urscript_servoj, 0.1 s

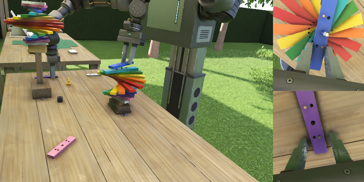R joints 88 57 -123 86 -55 1 -46, 480 -501 17, 0 0 -100, -26 -97 0, 42. L joints 116 -9 -108 130 -70 -1 62, 366 29 215, 25 7 -97, 27 -96 0, 23. Torso joints 775. Base. Camera 952 721 427, -64 -68 -36, -74 66 9
servoj([1.5302, 0.9955, -2.1425, 1.4964, -0.9660, 0.0182, -0.7945]) # right
rq_move(158) # right
servoj([2.0262, -0.1513, -1.8924, 2.2768, -1.2209, -0.0190, 1.0753]) # left
rq_move(201) # left
set_torso([0.775])
set_base([0.000, 0.000, 0.0000])

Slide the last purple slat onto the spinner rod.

rq_move(250) # right
servoj([2.0013, -0.1628, -1.9144, 2.2760, -1.2205, -0.0523, 1.0826]) # left
rq_move(255) # left
set_torso([0.774])
set_base([0.000, 0.000, -0.0003])
